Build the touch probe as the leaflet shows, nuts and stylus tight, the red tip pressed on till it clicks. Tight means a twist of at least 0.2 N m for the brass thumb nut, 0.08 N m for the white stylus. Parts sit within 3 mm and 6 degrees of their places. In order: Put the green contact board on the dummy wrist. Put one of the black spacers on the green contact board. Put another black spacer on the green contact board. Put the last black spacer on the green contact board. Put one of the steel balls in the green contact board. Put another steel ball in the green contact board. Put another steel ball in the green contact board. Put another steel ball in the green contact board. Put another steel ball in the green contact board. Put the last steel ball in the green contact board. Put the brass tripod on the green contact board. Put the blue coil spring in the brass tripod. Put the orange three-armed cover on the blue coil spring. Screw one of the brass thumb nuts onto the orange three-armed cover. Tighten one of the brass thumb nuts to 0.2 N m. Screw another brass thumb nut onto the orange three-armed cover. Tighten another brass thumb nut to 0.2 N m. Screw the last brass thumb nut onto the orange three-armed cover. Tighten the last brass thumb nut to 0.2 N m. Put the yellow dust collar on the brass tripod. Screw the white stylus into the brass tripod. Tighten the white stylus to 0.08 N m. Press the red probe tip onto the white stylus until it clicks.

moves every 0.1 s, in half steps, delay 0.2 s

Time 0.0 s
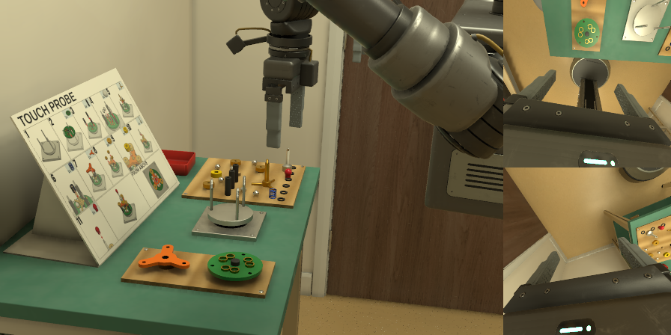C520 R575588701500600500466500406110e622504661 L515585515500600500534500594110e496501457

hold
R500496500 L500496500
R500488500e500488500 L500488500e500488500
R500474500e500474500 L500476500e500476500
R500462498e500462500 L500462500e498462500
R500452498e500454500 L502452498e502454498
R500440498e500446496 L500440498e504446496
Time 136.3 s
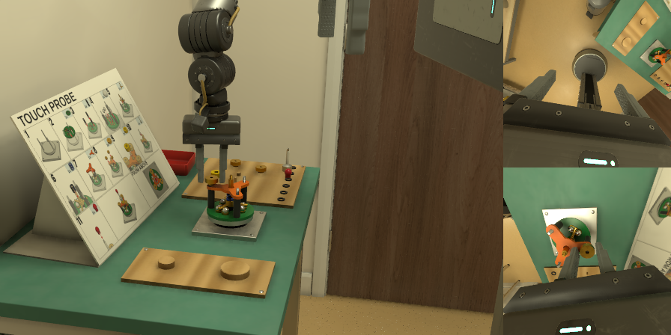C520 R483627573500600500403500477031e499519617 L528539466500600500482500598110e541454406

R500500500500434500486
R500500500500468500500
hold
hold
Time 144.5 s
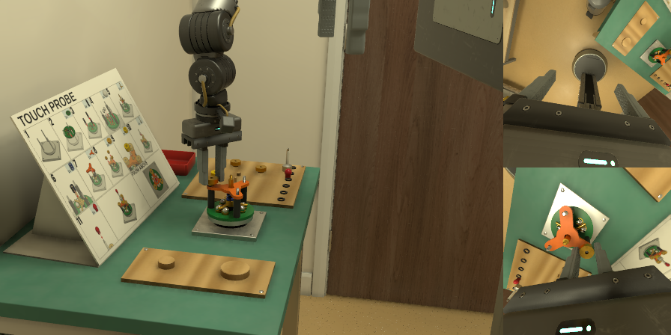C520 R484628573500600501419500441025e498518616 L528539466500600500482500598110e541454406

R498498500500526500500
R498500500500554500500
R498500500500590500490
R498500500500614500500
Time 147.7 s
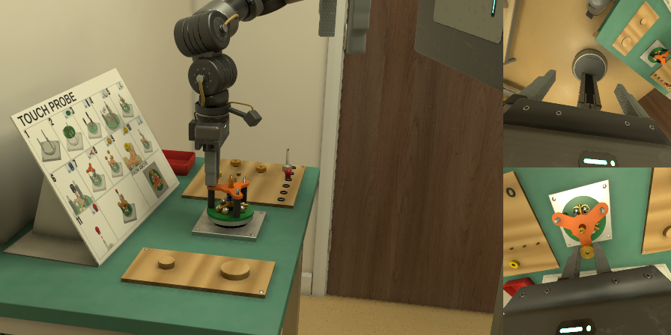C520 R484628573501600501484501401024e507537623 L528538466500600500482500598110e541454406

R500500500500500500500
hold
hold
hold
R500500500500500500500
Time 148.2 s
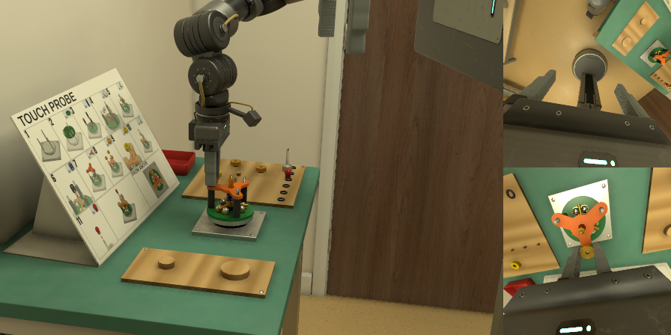C520 R484628573501600501483501401024e507537624 L528539466500600500482500598110e541454406

hold
hold
hold
R500500500500500500510
R500500500500500500508
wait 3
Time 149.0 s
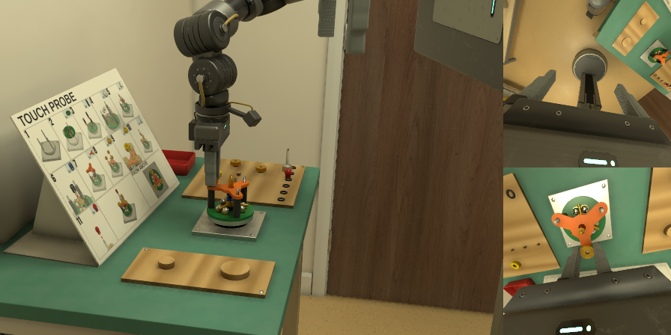C520 R484628573501600501483501402033e507537624 L528539466500600500482500598110e541454406

R500500498500482500500
R498500498500456502500
R496498498498422502500
R498498498498394500500
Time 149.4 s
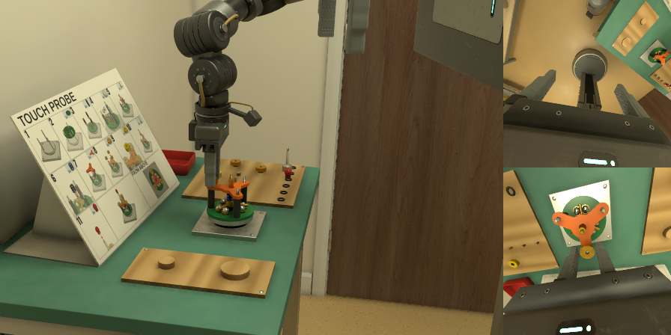C520 R484628573500600501494501400032e506537623 L528539466500600500482500598110e541454406

R500498498500378500500
R502500500500372500500e491482495
R500500500500370500500
R500500500500370500500
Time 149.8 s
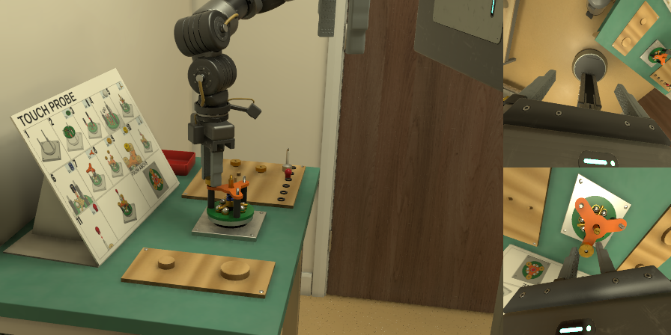C520 R483628573500600500564500423032e506535623 L528539466500600500482500598110e541454406

R500500500500372500500
R500498500500370502500e492480497
R500500500500370500500
R500498500500370500500
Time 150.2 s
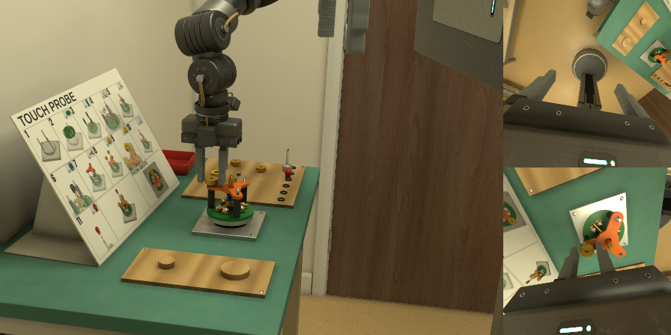C520 R483628573500600500600500497032e504532623 L528539466500600500482500598110e541454406

R500500500500370500500
R500500500500370500500e494482497
R500500500500372500500
R500498500500372500500
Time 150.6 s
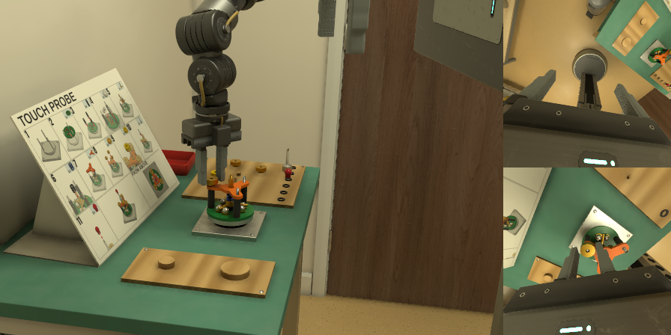C520 R483628573500600500567500574032e503529622 L528539466500600500482500598110e541454406

R502500500498372500500e493482495
R502500500498370500500
R500498500498370500500
R500498500500370502500
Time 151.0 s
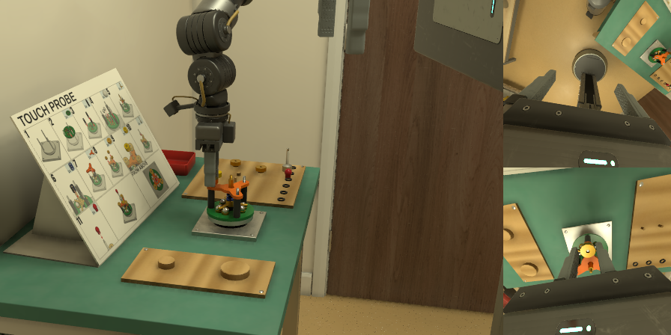C520 R483628573500600500489500599032e502525620 L528539466500600500482500598110e541454406

R500500498500370502500e489476487
R502500498500370500500
R500498500500372500500
R500498500500372500500
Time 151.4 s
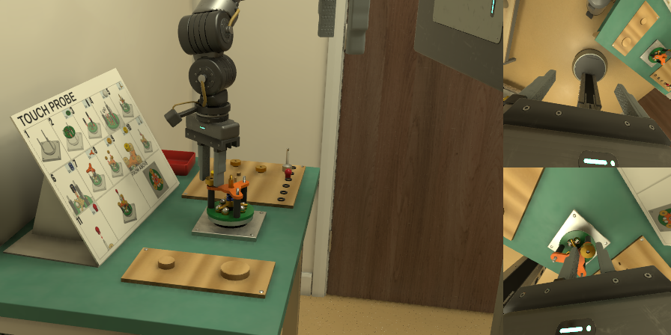C520 R483628573500600500417500556032e500521618 L528539466500600500482500598110e541454406

R500500500500370500500e498496496
R500500500500370500500
R500500502500390500500
R500500500500424500485
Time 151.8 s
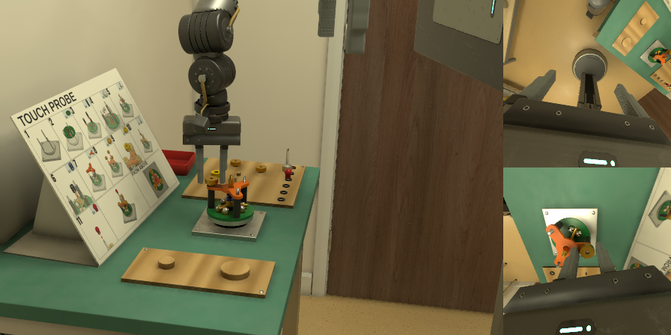C520 R483628573500600500403500475032e499519617 L528539466500600500482500598110e541454406

R500500500500460500500
R500500500500484500500
hold
hold
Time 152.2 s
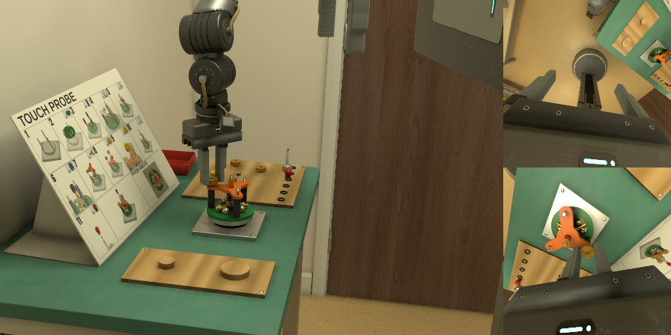C520 R484628573500600500419500442025e498518616 L528539466500600500482500598110e541454406

R498498500500516500500
R498500500500542500490
R498500500500576500500
R498500500500606500500
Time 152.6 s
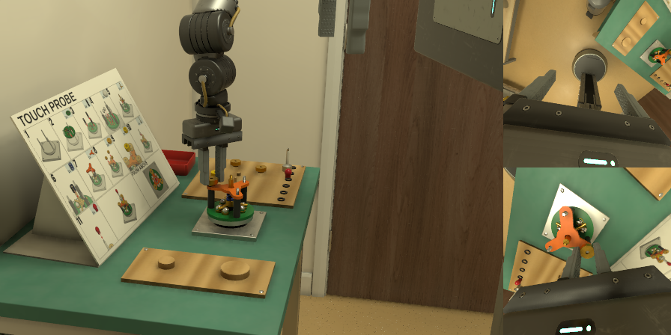C520 R484628573500600500413500450024e499519617 L528539466500600500482500598110e541454406

R500500500500624500500
R500500500500630500500
R500500500500630500500e507516507
R500500500500630500500
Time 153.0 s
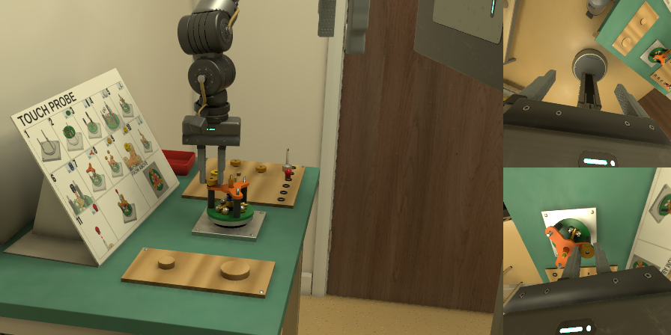C520 R483628573500600500403500523024e500522619 L528539466500600500482500598110e541454406

R502500500500630500500
R502500500500630500500
R502500498500630500500
R504500498500628500500e507516505
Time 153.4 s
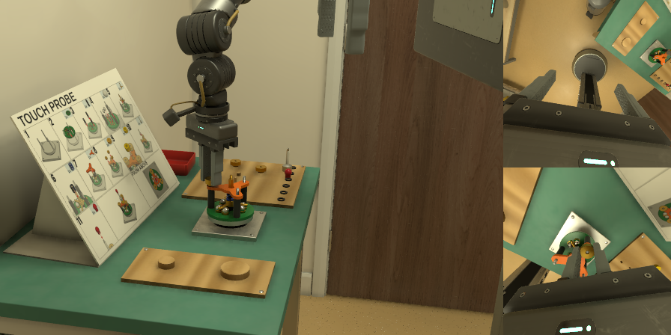C520 R483628573500600500454500589024e502526621 L528539466500600500482500598110e541454406

R504500498500628500500
R504500498500630500500
R504500496500630500500
R504500496500630500500e504514502
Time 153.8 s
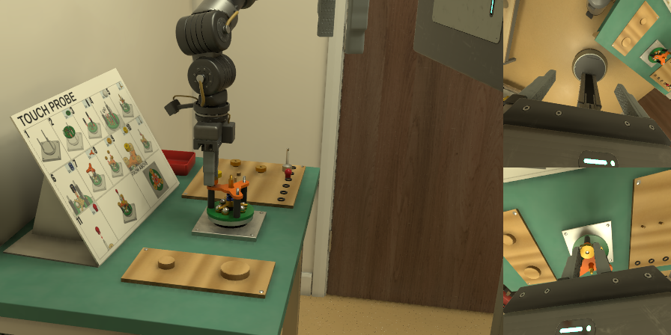C520 R483628573500600500536500593024e503529622 L528539466500600500482500598110e541454406

R504500496500630500500
R501500494500628500500
R501500494498628500500
R501500494498630500500
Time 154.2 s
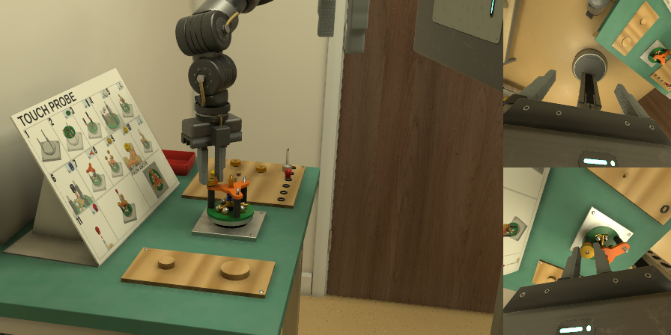C520 R483628574500600501594500534024e505532623 L528539466500600500482500598110e541454406

R501500494498630500500e504512500
R499500494498630500500
R499500494498628500500e498496498
R497500494498630500500
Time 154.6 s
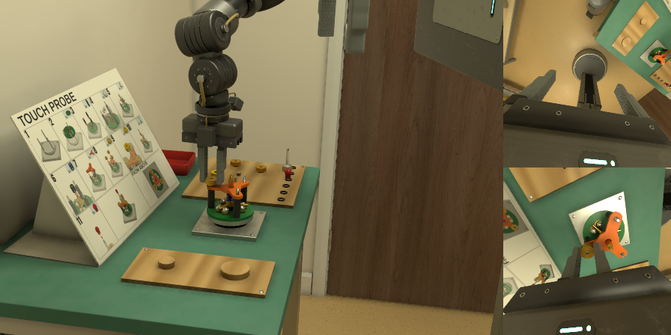C520 R484628574500600501587500451024e506535623 L528538466500600500482500598110e541454406

R497500494498628500500
R497500494498630500500e504512500
R498500496500608500500
R496500496500578500500
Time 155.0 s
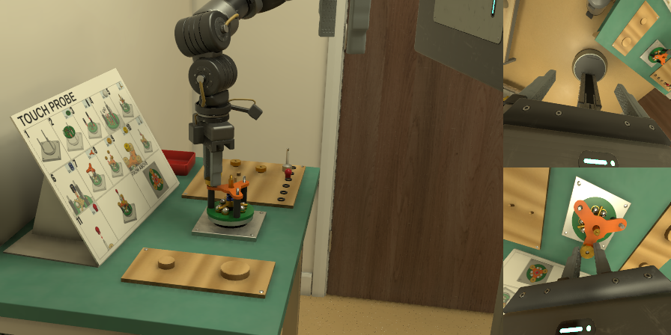C520 R484628573500600501521500402024e506536623 L528539466500600500482500598110e541454406

R496500496500542502500
R496500496500518502500
hold
hold
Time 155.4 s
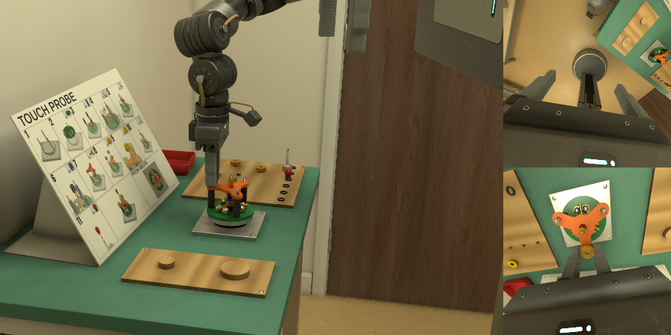C520 R484628573501600500484501401024e507537623 L528538466500600500482500598110e541454406

R500500500500500500500
hold
hold
hold
hold
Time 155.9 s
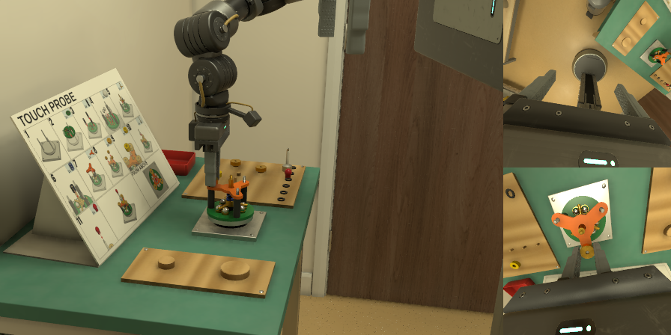C520 R484628573501600500483501401024e507537624 L528539466500600500482500598110e541454406

R500500500500500500510
R500500500500500500508
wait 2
R498500498500486500500
R498500498500462502500
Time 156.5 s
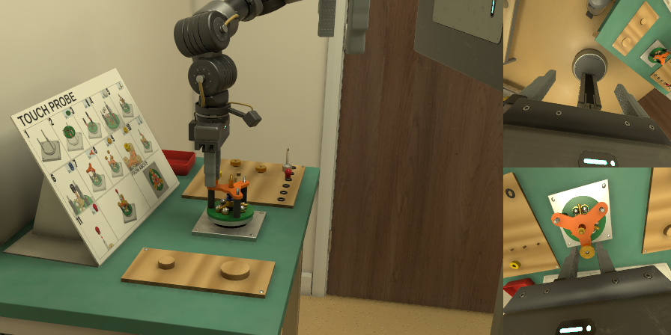C520 R484628573501600500483501401032e507537624 L528539466500600500482500598110e541454406

R498498496500430502500
R500498498500398500500
R500500498500378500500
R500500500500370500500e492480497
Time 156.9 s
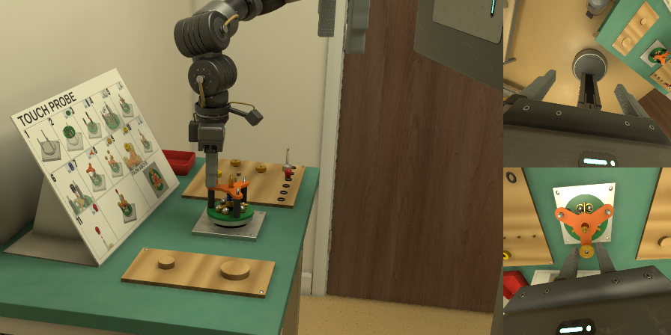C520 R483628573500600501514501401032e506536623 L528539466500600500482500598110e541454406

R500500500500368500500
R500498500500370500500
R500500500500370500500
R500498500500368500500e494482499
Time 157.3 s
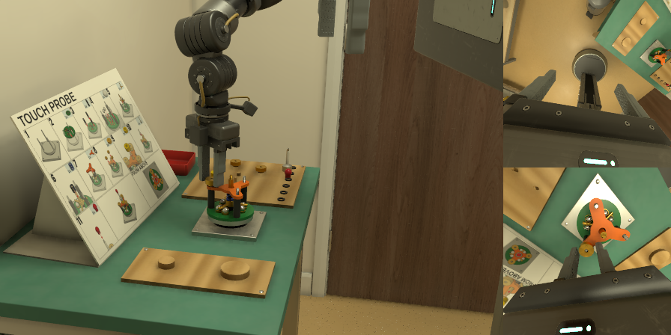C520 R483628573500600500584501445032e505533623 L528539466500600500482500598110e541454406

R500500500500368500500
R500498500500368500500
R500500500500368500500e491480495
R500498500500368500500
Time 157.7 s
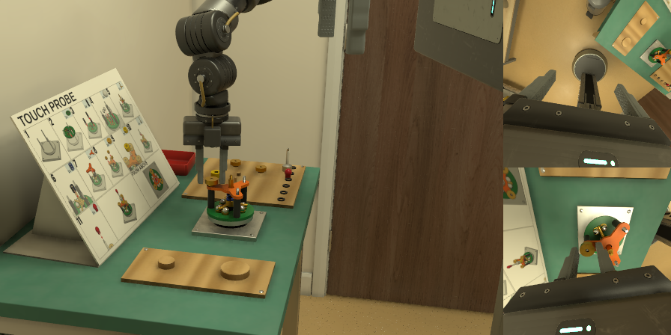C520 R483628573500600500596500528032e504530622 L528539466500600500482500598110e541454406

R500500500500368500500
R502500500500370500500
R500500500500368500500e493482495
R500500500500368500500
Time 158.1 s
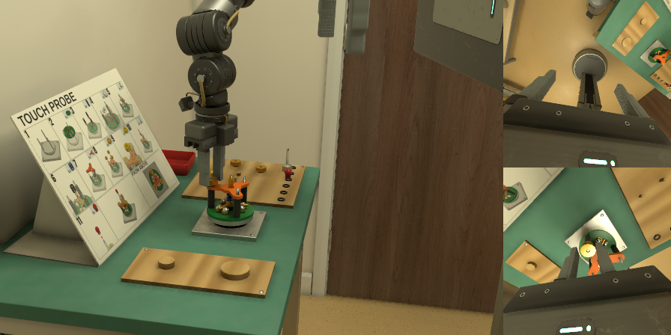C520 R483628573500600500540500591032e502527621 L528539466500600500482500598110e541454406

R500500500500368500500
R500500500498370500500e491478491
R502498500498368500500
R500498500500368500500
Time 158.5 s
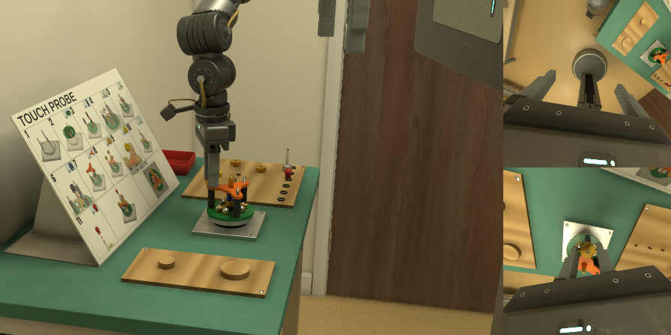C520 R483628573500600500456500590032e501523619 L528539466500600500482500598110e541454406

R502498500500384500500
R500500500500416500500
R500500500500452500485
R500500500500478500500
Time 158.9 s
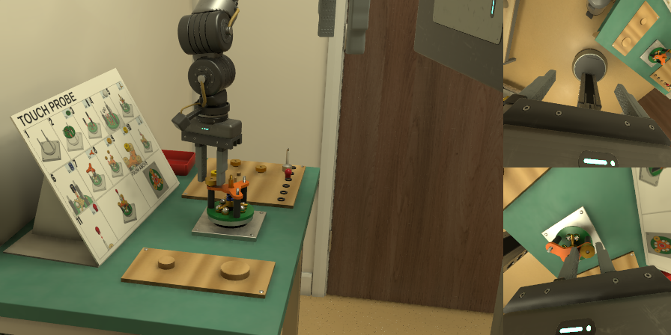C520 R483628573500600500405500530032e499520617 L528539466500600500482500598110e541454406

hold
hold
hold
hold
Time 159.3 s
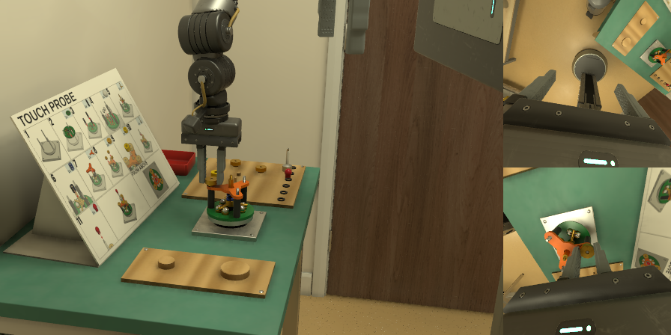C520 R483628573500600500401500516024e499519617 L528539466500600500482500598110e541454406

R500500500500500500490
R500500500500504500500
R500500500500524500500
R500500500500552500500e502504504
R500500500500586500500
R502500500500612500500
R502500500500626500500
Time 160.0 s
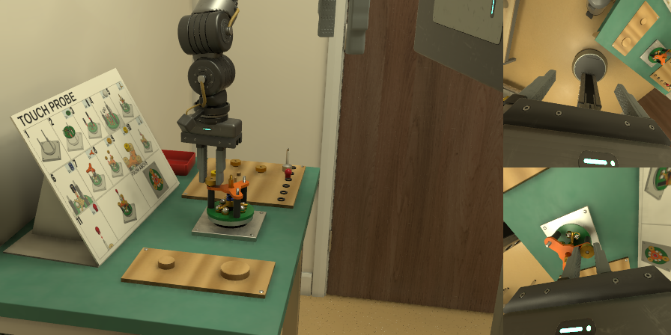C520 R483628573500600500410500544024e499520618 L528539466500600500482500598110e541454406

R502500498500630500500e507516507
R502500498500632500500
R502500498500628500500
R504500498500602500500
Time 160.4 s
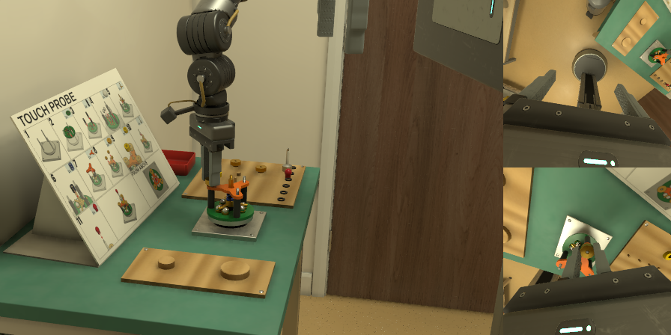C520 R483628573500600500473500596024e501524620 L528538466500600500482500598110e541454406

R504500496500570500500
R504500496500550500500
R504500496500548500500
R504500496500552500500
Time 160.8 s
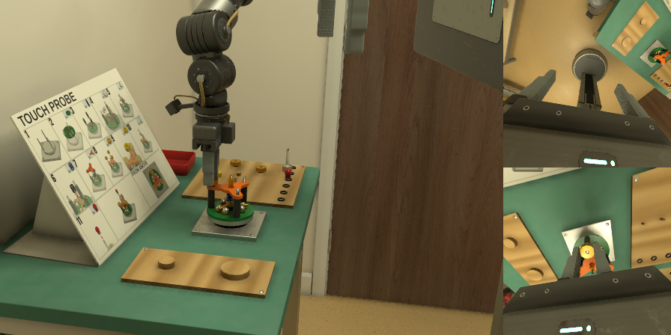C520 R483628573500600500528500596024e502526621 L528539466500600500482500598110e541454406

R504500496500552500500
R504500496500552500500e500502500
R504500496500552500500
R501500494498552500500
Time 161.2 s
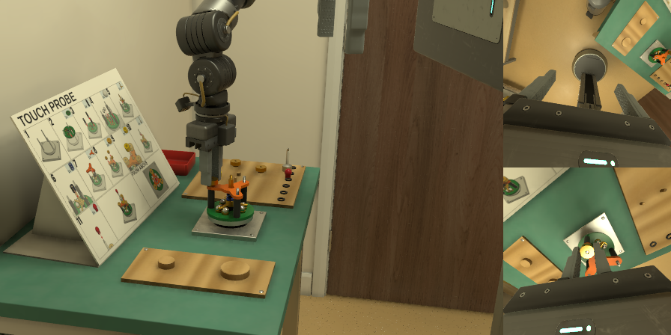C520 R483628573500600500559500581024e503528622 L528539466500600500482500598110e541454406

R501500494498552500500
R501500494498552500500
R501500494498552500500
R501500494498552500500
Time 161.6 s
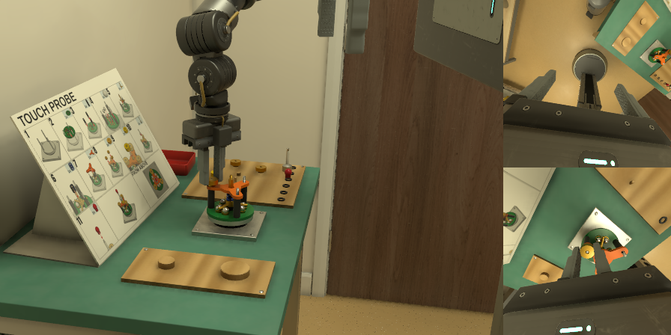C520 R483628573500600501583500556024e503529622 L528538466500600500482500598110e541454406

R501500494498552500500
R501500494498552500500
R501500494498552500500
R501500494498552500500e500502498
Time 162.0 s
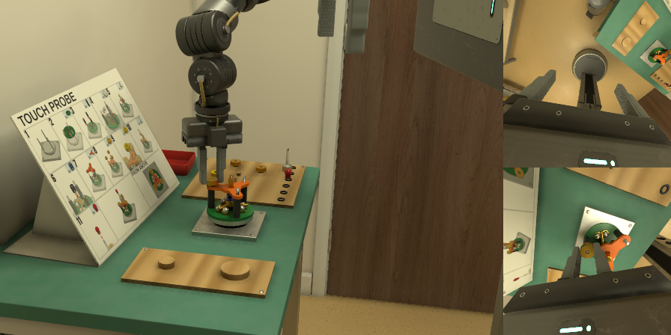C520 R483628574500600501597500525024e504531622 L528539466500600500482500598110e541454406

R499500494498554500500
R499500494498552500500
R499500494498552500500
R499500494498542500500
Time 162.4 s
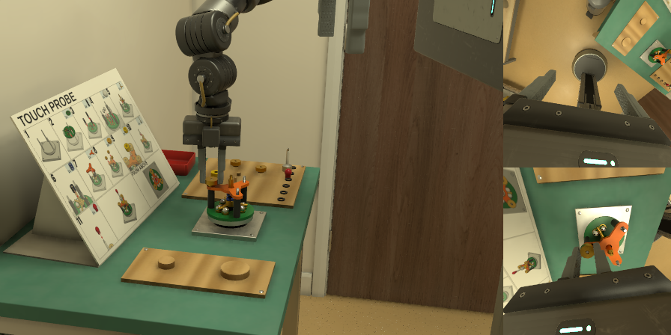C520 R483628574500600501600500490024e504531623 L528538466500600500482500598110e541454406

R499500494498530500500
R500500498500498500500
hold
hold
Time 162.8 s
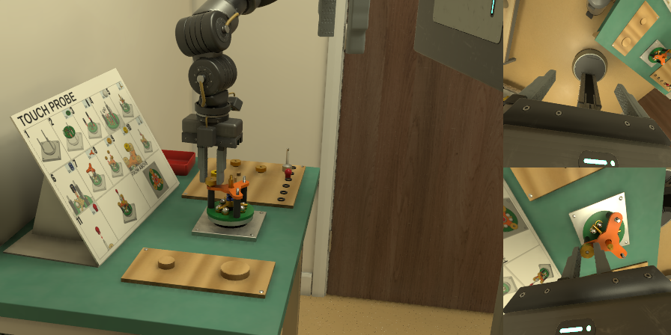C520 R483628573500600501596500472024e505532623 L528538466500600500482500598110e541454406

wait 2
R500500500500504500500
R500500500500512500500
R500500500500520500500
R500500500500522500500
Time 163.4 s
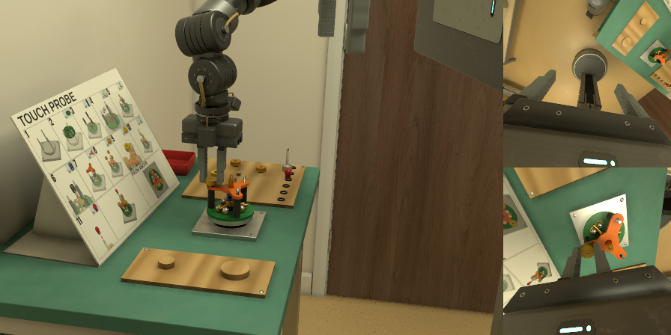C520 R483628573500600501597500475024e505532623 L528539466500600500482500598110e541454406

R500500500500516500500
hold
hold
R500500500500504500500
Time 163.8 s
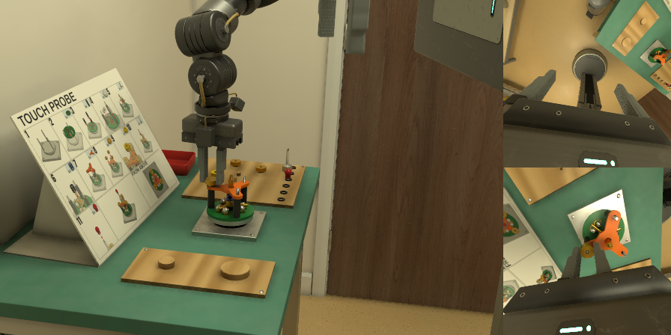C520 R483628573500600501594500465024e505533623 L528539466500600500482500598110e541454406

hold
R500500500500504500510
hold
hold
hold
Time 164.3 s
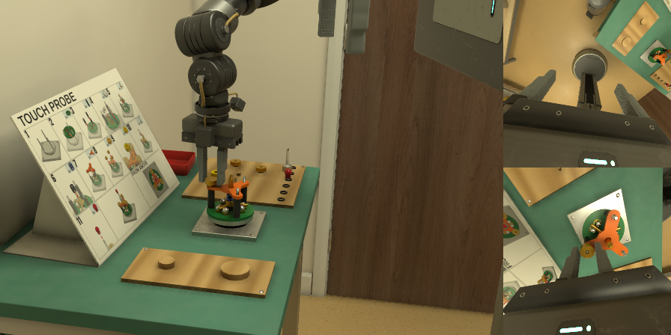C520 R483628573500600501593500463034e505533623 L528539466500600500482500598110e541454406

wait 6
R502476502
R503454508500496500500
R511446531500484500500
R524462562500470500500
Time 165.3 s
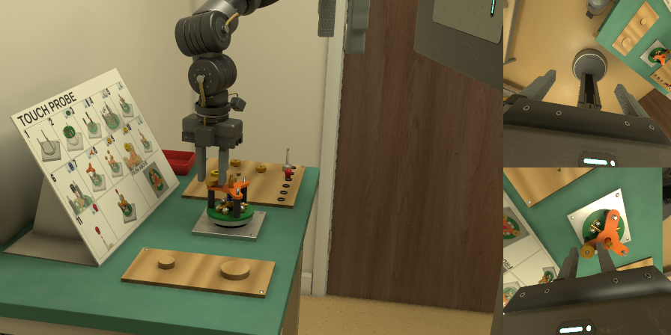C520 R484626574500600501593500463034e505531624 L528539466500600500482500598110e541454406

R536492589500458500500
R539518603500452500500
R542534607500450500500e567492574
R540534607500448500500
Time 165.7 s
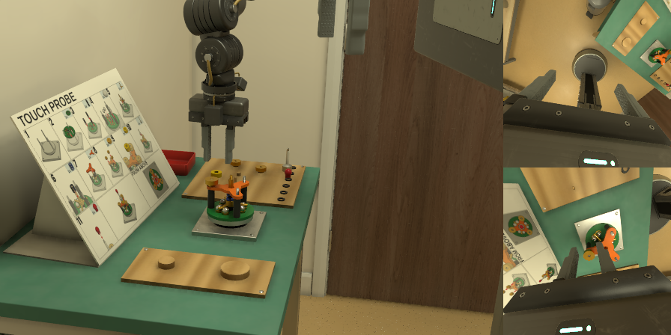C520 R488620586500600501599500483034e514527637 L528539466500600500482500598110e541454406

R540534607500448500500
R540534605500448500500
R540534605500450500500
R542536607500448500500
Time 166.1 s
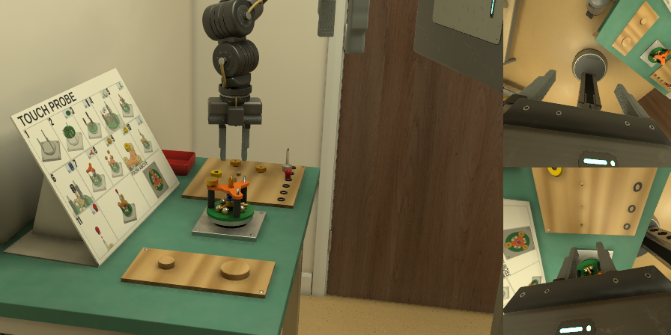C520 R495627606500600500599500517034e527525650 L528539466500600500482500598110e541454406

R540536607500448500500
R540534605500448500500
R537532601500452500500
R534528591498456500500
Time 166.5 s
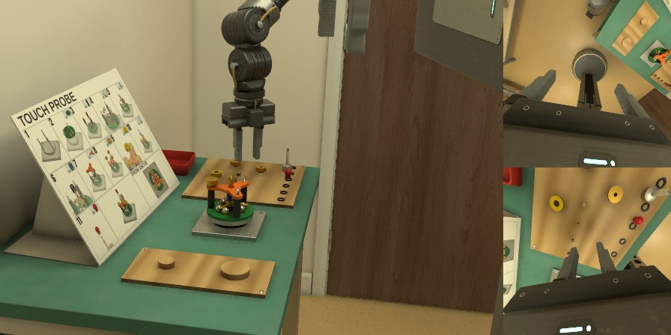C520 R503634626500600500587500549034e539524658 L528538466500600500482500598110e541454406

R529524574500464502500
R521516550500474502500
R510508525
hold
